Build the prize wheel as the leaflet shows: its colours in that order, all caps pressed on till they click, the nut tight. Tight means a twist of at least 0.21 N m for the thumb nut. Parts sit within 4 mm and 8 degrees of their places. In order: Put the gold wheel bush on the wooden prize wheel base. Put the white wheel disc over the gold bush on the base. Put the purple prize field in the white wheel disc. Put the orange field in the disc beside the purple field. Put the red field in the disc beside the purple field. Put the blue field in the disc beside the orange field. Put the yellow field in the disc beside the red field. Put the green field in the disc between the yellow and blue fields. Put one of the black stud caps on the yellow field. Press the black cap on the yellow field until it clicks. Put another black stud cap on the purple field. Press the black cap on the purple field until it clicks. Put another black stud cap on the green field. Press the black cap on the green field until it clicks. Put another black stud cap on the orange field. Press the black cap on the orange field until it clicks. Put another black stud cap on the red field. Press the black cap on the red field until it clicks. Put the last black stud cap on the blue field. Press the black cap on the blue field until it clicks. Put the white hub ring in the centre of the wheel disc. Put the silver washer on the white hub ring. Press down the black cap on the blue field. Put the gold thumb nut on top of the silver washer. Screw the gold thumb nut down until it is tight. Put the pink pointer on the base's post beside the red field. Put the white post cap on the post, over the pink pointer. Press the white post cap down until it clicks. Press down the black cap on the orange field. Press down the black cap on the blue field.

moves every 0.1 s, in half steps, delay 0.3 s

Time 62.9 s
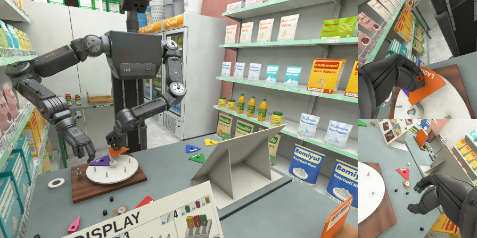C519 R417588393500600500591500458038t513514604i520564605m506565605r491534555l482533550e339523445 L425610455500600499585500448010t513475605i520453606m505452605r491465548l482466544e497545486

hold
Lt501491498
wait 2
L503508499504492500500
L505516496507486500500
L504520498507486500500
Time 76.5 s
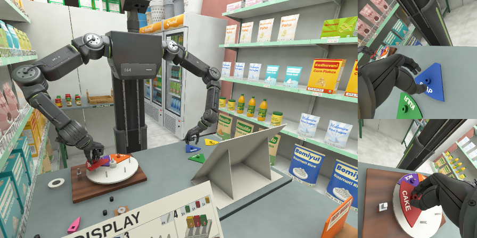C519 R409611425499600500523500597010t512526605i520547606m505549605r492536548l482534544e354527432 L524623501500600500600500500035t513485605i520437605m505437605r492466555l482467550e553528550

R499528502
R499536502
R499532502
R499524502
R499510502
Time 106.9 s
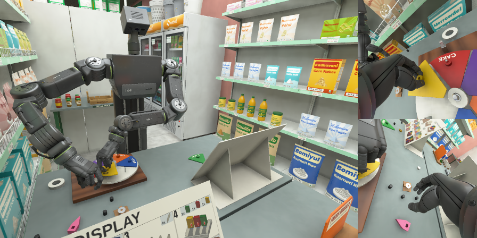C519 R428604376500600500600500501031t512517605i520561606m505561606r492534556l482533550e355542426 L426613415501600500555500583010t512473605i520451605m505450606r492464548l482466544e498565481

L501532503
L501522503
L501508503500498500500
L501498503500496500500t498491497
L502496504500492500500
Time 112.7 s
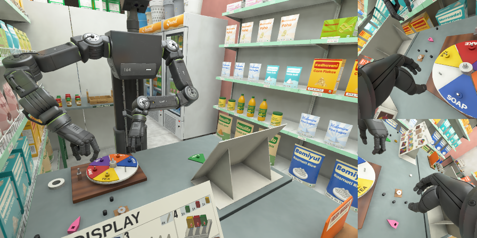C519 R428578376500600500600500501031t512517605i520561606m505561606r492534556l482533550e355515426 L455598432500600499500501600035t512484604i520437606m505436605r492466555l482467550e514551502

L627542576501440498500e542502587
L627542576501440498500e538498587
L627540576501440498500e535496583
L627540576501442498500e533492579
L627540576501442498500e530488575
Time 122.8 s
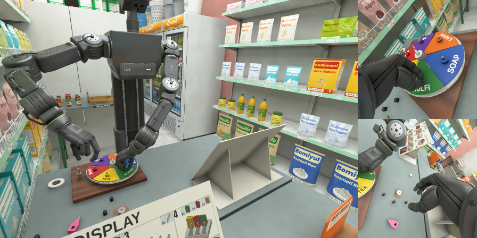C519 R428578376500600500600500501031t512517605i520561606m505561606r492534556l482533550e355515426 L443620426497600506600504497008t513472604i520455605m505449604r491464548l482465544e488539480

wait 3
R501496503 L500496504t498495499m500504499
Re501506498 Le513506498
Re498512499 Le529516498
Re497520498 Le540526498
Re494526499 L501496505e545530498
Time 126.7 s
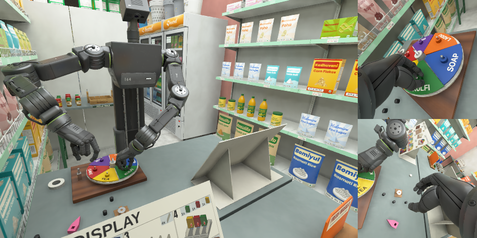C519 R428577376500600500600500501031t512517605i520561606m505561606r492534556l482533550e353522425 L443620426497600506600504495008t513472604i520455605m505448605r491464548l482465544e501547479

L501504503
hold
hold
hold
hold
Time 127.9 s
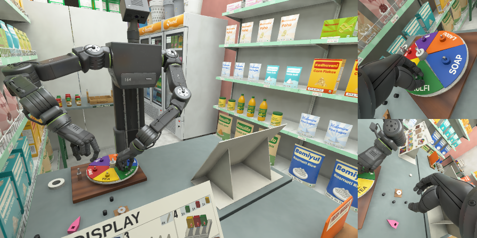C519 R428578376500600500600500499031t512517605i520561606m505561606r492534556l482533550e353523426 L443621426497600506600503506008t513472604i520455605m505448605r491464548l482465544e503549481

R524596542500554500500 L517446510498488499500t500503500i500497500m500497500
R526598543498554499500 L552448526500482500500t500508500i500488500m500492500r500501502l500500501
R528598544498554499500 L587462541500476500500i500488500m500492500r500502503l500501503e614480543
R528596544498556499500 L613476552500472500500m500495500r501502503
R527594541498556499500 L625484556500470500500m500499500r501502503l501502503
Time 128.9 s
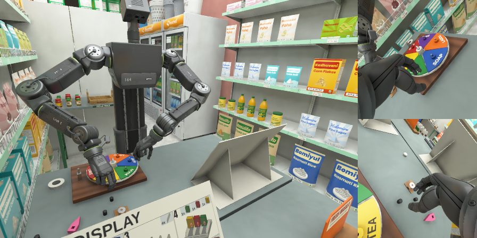C519 R437614390499600501577501436031t512517605i520561606m505561606r492534556l482533550e356542433 L462611434497600504597502525030t512482605i520440605m505438605r492467552l482467547e532544494

R501502503 L628492558501470498500l500500501
L628492558501470498500
L628492558499468497500
L628490558498468499500e540462598
L628492558498468499500
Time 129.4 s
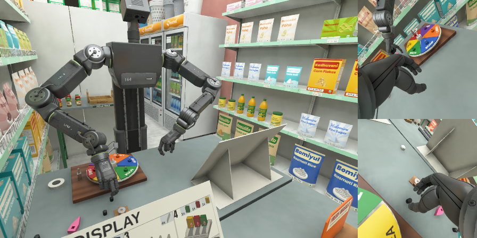C519 R439623393500600500564500424031t512517605i520561606m505561606r492534556l482533550e359549436 L491609446498600503588500548031t512482605i520440605m505439605r492467555l482467550e549539514

L629490557498468499500
L629490557499468497500
L629490557499468497500
L628492558499470497500
L626492557499470497500
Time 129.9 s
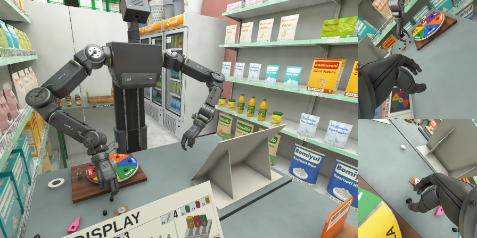C519 R439623393500600500564500423031t512517605i520561606m505561606r492534556l482533550e359549436 L518608458498600501575501566031t512482605i520440605m505439605r492467555l482467550e557532535

L625490556498470499500
L611492551498472499500
L591494542498476499500
L558494527
L529496514501492498500
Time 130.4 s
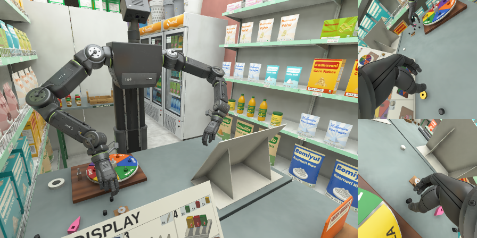C519 R439623393500600500564500423031t512517605i520561606m505561606r492534556l482533550e359549436 L544606469499600500559500581031t512482605i520440605m505439605r492467555l482467550e559525550

L510498506
hold
hold
hold
hold
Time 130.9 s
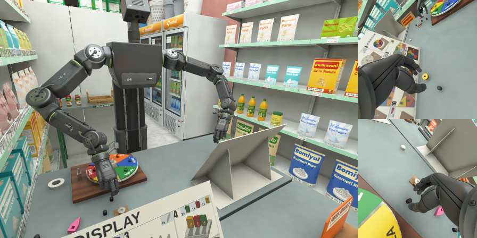C519 R439623393500600500564500423031t512517605i520561606m505561606r492534556l482533550e359549436 L556605474500600500550501587031t512482605i520440605m505439605r492467555l482467550e559523556

hold
R497500501 L496498500
hold
L496500500
R497500501
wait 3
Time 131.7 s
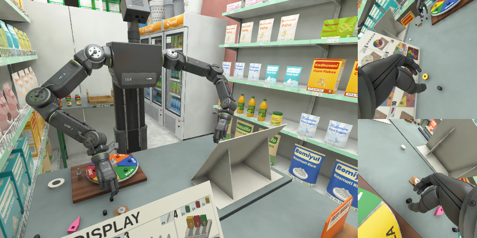C519 R439623393500600500564500423031t512517605i520561606m505561606r492534556l482533550e359549436 L556605474500600500550500587031t512482605i520439605m505439605r492467555l482467550e559523555

R495514497t500506500i500494500m500494500
R494528494
R494538494t500506500i500493500m500494500
R495536497t500505500i500493500m500494500
R497528501t500505500i500493500m500494500
R497520501t500505500i500493500m500494500
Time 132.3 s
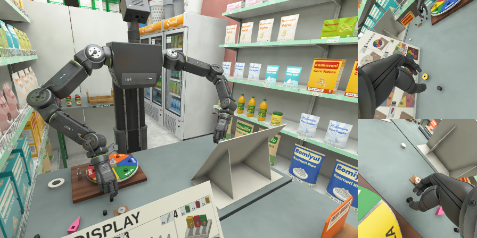C519 R438626392500600500564500424021t512522605i520556606m505556606r492534556l482533550e360549437 L556605474500600500550500587031t512482605i520439605m505439605r492467555l482467550e559523555

Rt500506499i500493499m500494499
Ri500493499m500494499
Ri500497499m500498499
R499502502t501509497i499496498m500497498r500500498l500500498
Rt501510497l501500498
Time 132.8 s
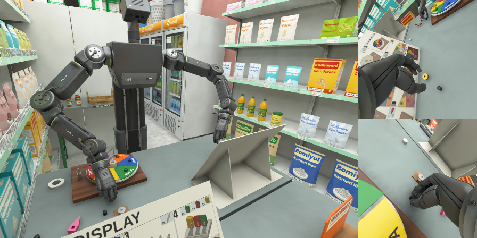C519 R438631392500600500564500424008t513527605i520548606m505548606r492534556l482533550e362552438 L556605474500600500550500587031t512482605i520440605m505439605r492467555l482467550e559523555

Rr500500497
Rt501508498l501500498
Rr500500498
R499494502
R499484502r500500498l500500498
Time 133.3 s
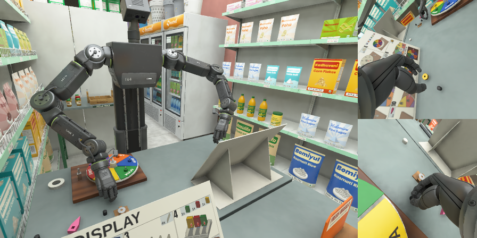C519 R438631392500600500564500423007t512528604i520547605m506548605r492534554l483533549e362552438 L556605474500600500550500587031t512482605i520440605m505439605r492467555l482467550e559523555

R498462503
R494440510
R482422536r500501498l500501499e452456495
R468416563
R456420588
R451430601
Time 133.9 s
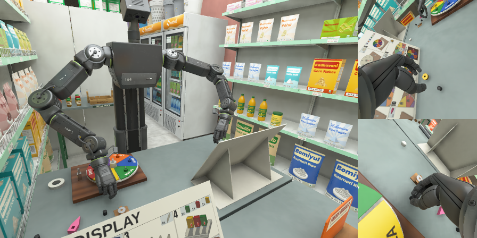C519 R438626393500600500564500423007t512528605i520547605m506548605r492534551l483533546e360550437 L556605474500600500550500587031t512482605i520439605m505439605r492467555l482467550e559523555

R453448597t502509498r499501499l500501499
R460464585
R473480558
hold
hold
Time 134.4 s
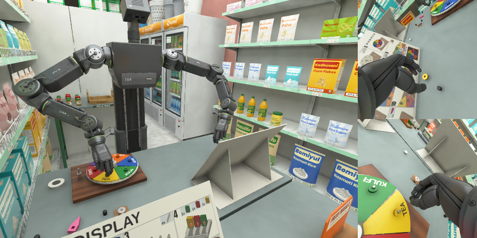C519 R430611408500600499564499423007t512528605i520547605m506548605r492535549l482534545e346539440 L556605474500600500550500587031t512482605i520439605m505439605r492467555l482467550e559523555

hold
hold
hold
hold
hold
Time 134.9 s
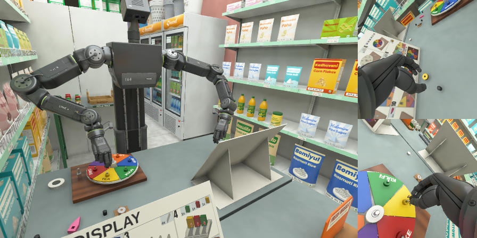C519 R427609415500600500564500423007t513528605i521548605m506548605r491536548l482535544e342536442 L556605474500600500550500587031t512482605i520439605m505439605r492467555l482467550e559523555

hold
R498512499
R498524496
R497530498
R498528499
R497524501
R499520502
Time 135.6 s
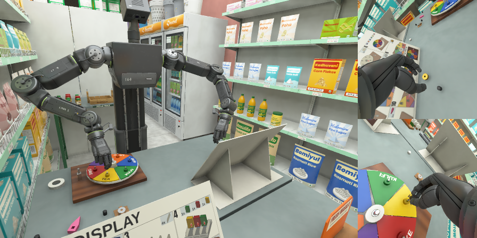C519 R427610415500600500564500423007t513528605i521548605m506548605r491536548l482535544e342537442 L556605474500600500550500587031t512482605i520439605m505439605r492467555l482467550e559523555

hold
hold
hold
hold
R497502501t501506498i499496499m500498499
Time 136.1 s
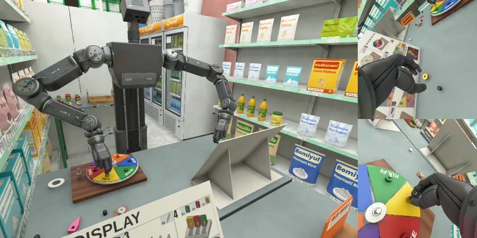C519 R426615415500600500564500424007t513528605i521548605m506548605r491536548l482535544e343540443 L556605474500600500550500587031t512482605i520440605m505439605r492467555l482467550e559523555

R499504502t500502500i500499500m500499500
R499500502t500499500i500501500m500501500
R500494500t500499500i500501500m500501500
R501486498t500498500i500502500m500502500
R503482495t500498500i500503500m500503500
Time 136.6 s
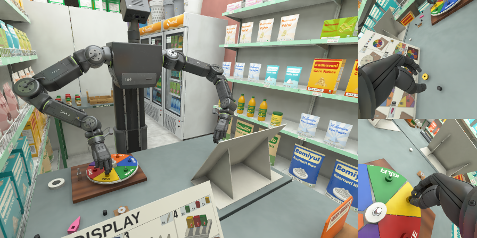C519 R426616415500600500564500424008t513528605i521548606m506548606r491536548l482535544e343540443 L556605474500600500550500587031t512482605i520440605m505439605r492467555l482467550e559523555

R508482491t500495500i500506500m500506500r500500501l500500501
R510486487t500491500i500511500m500511500r500500503l500500502
R514490485i499509500r500498505l500500503
R514494485r500499504l500498504
R512500488t500499499r500500502
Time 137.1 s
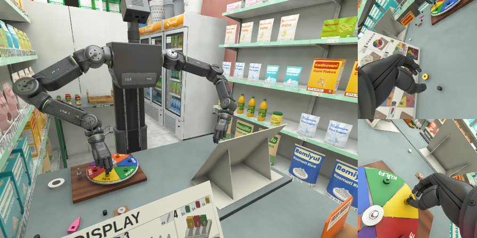C519 R427613414500600500564500423017t513523605i521553606m506553606r491536549l482535544e343539443 L556605474500600500550500587031t512482605i520440605m505439605r492467555l482467550e559523555

R505504491r500500502l501499502
R501512494l501500501
R500518496l501500501
R501522498r500500501l500500501
R498524499
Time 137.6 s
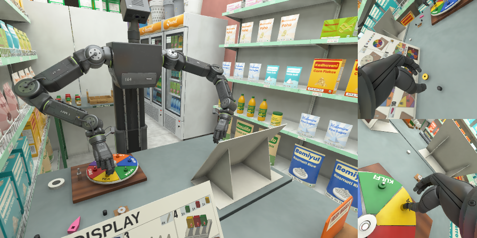C519 R430613411500600500564500423030t513518604i520561606m506561606r491534554l482533549e345541441 L556605474500600500550500587031t512482605i520440605m505439605r492467555l482467550e559523555

R498522496
R498522496t500500501
R499522497
R500522500
R496522502t501501501
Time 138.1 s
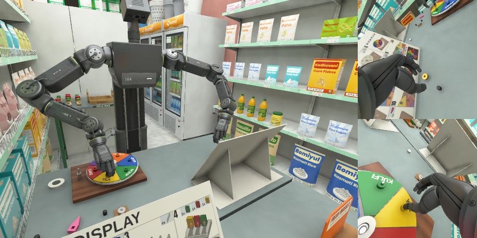C519 R430615410500600500565500424031t512517604i520561606m506561606r491534555l482533550e347542441 L556605474500600500550500587031t512482605i520439605m505439605r492467555l482467550e559523555

R493522505
R494522503
R494522499t503501502e502504501
Le503494495
R491522495t504500502
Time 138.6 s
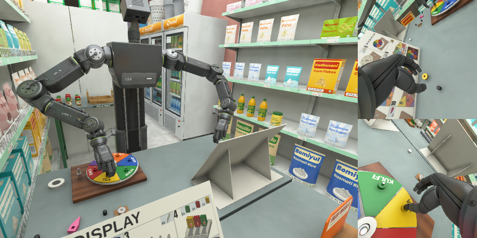C519 R431615410499600501565501424031t511518604i520561606m506561606r491534555l482533550e347542441 L556605474500600500550500587031t512482605i520439605m505439605r492467555l482467550e559523555

R489522496t504500501
R488522497
Rt503500500 L498498496
R496520500t502499500
R497510501
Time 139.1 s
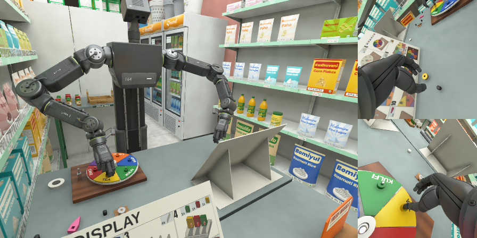C519 R430615410499600501565501424030t513518605i520561606m506561606r491534555l482533550e347541440 L556605474500600500550500587031t512482605i520440605m505439605r492467555l482467550e559522555

R498496503t501498501
R497482505t500498501
R497466505
R497456505t499498500
R497454505t499500499
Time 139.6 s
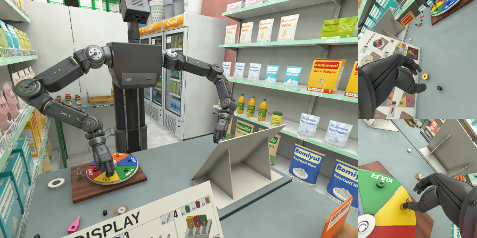C519 R430615410499600501564501424029t514519605i520561606m506561606r491534555l482533550e346541440 L556605474500600500550500587031t512482605i520439605m505439605r492467555l482467550e559522555

R498466503t498501499
hold
Rt499500500
hold
hold
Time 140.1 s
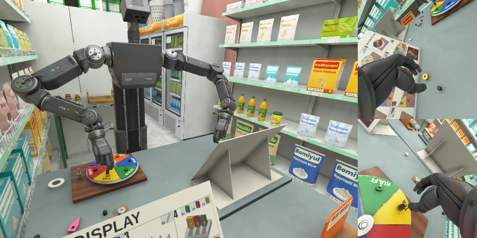C519 R429607411500600500564500423031t513518605i520561606m506561606r491534555l482533550e344537440 L556605474500600500550500587031t512482605i520439605m505439605r492467555l482467550e559522555

hold
R499494502 L499494502
R499482502e501482498 L499480502e501484498
R499464502e501466498 L499462502e500466500
R499448502e501450498 L499448502e500452500
R499440502e500446500 L499442502e500446500
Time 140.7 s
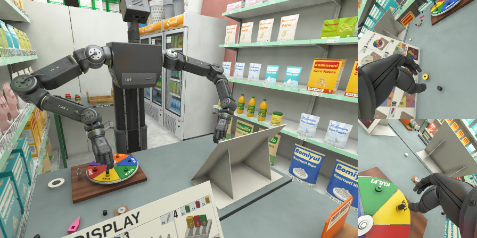C519 R429606411500600500564500424031t512517605i520561606m506561606r491534555l482533550e344537440 L556605474500600500550500587031t512482605i520439605m505439605r492467555l482467550e559522555

R499444502e502446501 L499444502e499446497
R499460502e502458501 L497458501e500456496
hold
hold
hold
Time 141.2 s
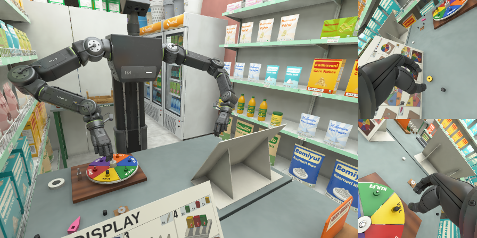C519 R429597411500600500564500423031t512517605i520561606m506561606r491534555l482533550e344528440 L556595474500600500550500587031t512482605i520439605m505439605r492467555l482467550e559513555

L499498502
hold
R497498501
R498500499500502500500
R503514483500514500500
R509532461500530500500
R516552437500546500500
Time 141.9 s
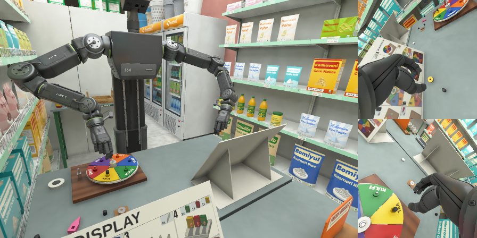C519 R430594411500600500564500423031t512517605i520561606m506561606r491534555l482533550e344525440 L556593474500600500550500587031t512482605i520440605m505439605r492467555l482467550e559510555

R520568422500560500500
R522576411498568499500
R524580407498572499500
R523580405497574501500
R524578407497572501500e627564497
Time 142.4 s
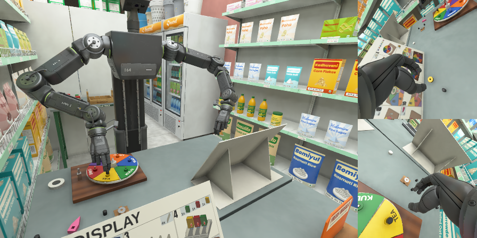C519 R432603400500600501542501409031t512517605i520561606m506561606r491534555l482533550e351533440 L556593474500600500550500587031t512482605i520440605m505439605r492467555l482467550e559510555

R521570420497566501500
R518558434497554501500
R511538458497536501500
hold
R500506493
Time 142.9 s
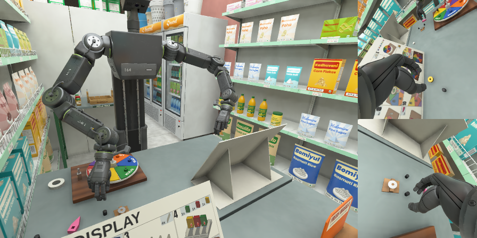C519 R437619381500600501495501400031t512517605i520561606m506561606r491534555l482533550e373548440 L556593474500600500550500587031t512482605i520439605m505439605r492467555l482467550e559510555

hold
hold
hold
hold
R498514496t500505500i500493500m499494500
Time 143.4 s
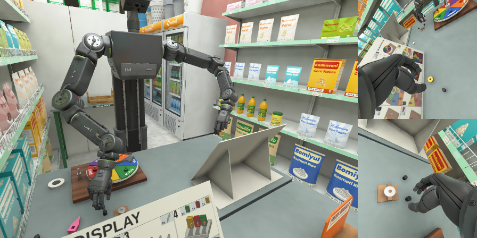C519 R438623377500600500483500401031t512517605i520561606m506561606r491534555l482533550e383550440 L556593474500600500550500587031t512482605i520439605m505439605r492467555l482467550e559510555

R496530491
R495538493t500505500i500493500m500494500
R496538495t500505500i500493500m500494500
R497530498t500504500i500493500m500494500
R497520501t500504500i500493500m500494500
R497510501t500505500i500493500m500494500
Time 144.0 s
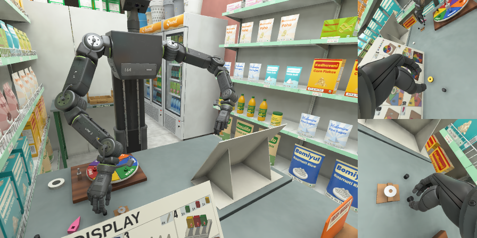C519 R438626376500600500483500401021t513522605i520554606m505556606r491534555l482533550e385551440 L556593474500600500550500587031t512482605i520439605m505439605r492467555l482467550e559510555

Rt500505500i500493499m500494499
Rt500502499i500496498m500498499
Rt500506498i499496498m500497498r500500499l500500499
Rt501509497m500497498r500500498l501500498
hold
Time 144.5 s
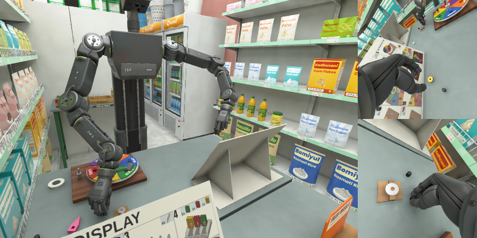C519 R438631375500600499483499401007t513526605i521545606m505548606r491534555l482533550e388552441 L556593474500600500550500587031t512482605i520439605m505439605r492467555l482467550e559510555

Rr500500498l501500498
Rt501507498i499496499r500500498l500500498
R497494501r500500498
R496484502
R496462507r500500498l500501498
R493442517
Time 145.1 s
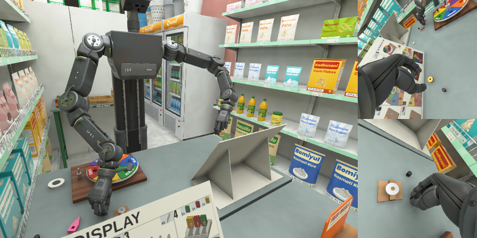C519 R438631375500600500483500401006t513527604i521545606m505548605r492534552l482533547e388552441 L556593474500600500550500587031t512482605i520440605m505439605r492467555l482467550e559510555

R478434545e429486503
R465434579t501508498m500496498r500501499l500501499
R453438605r500501499
R448440618r500501499
R446446624r500501499
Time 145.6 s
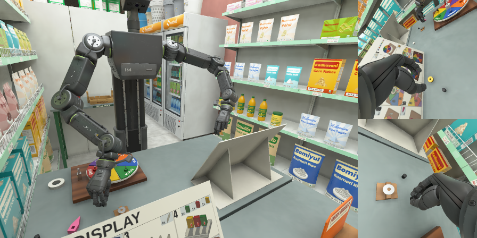C519 R436622379500600499483499401006t513527604i521544606m505548605r492534550l482534545e381551441 L556593474500600500550500587031t512482605i520440605m505439605r492467555l482467550e559510555

R454450623503500499500
R466462605503498499500e451534604
R468474583503500499500e479562647
R463484564502502501500e495564655
R460488557e496542630
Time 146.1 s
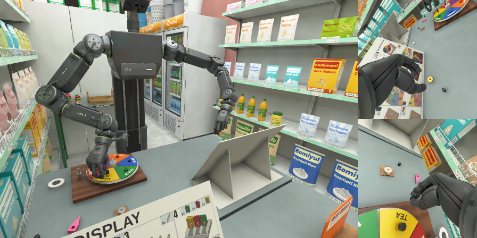C519 R427610403501600499483499401006t513527604i521545606m506548605r492536549l482535544e361548447 L556593474500600500550500587031t512482605i520440605m505439605r492467555l482467550e559510555

R459490562e493524612
R456488583e486512624
R450490605e483500648
R446496621e485486672
R444506625e493472679
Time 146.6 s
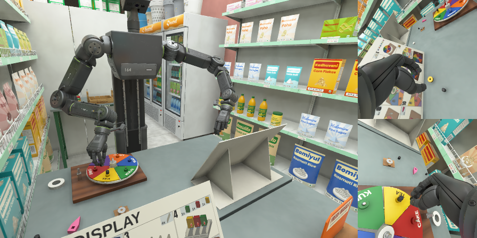C519 R421607416501600500483500401006t513527604i521544606m506548605r492536549l482535544e357557473 L556593474500600500550500587031t512482605i520440605m505439605r492467555l482467550e559510555

R449514611e497464653
R459518587
R473514554t502508498i498495498
R485510526
hold
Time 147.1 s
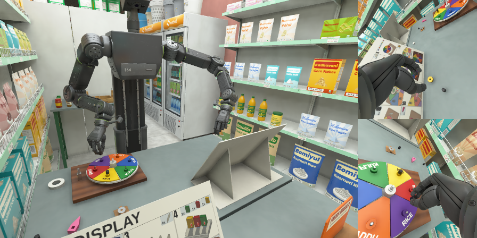C519 R411607439501600500483500401006t513527604i521544606m506548605r492536549l482535544e354554505 L556593474500600500550500587031t512482605i520440605m505439605r492467555l482467550e559510555

Rt502506498i499497499m499497499
hold
Rr500499501
Rl501499501
hold
